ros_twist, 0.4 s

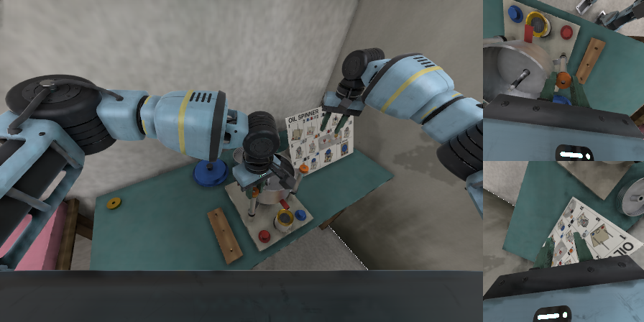R 624 -320 285, 0 0 -100, 29 96 1, 38. L 396 -38 228, 0 0 -100, -53 85 0, 27. Base. Camera 144 0 635, 67 0 -74, 0 -100 0

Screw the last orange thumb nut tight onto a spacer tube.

right_twist: {linear: {x: 0.000, y: 0.000, z: 0.000}, angular: {x: 0.00, y: 0.00, z: 0.00}}
right_gripper: {position: 0.038}
left_twist: {linear: {x: 0.000, y: 0.000, z: 0.000}, angular: {x: 0.02, y: -0.01, z: -2.04}}
left_gripper: {position: 0.000}
cmd_vel: {linear: {x: 0.000, y: 0.000}, angular: {z: 0.000}}
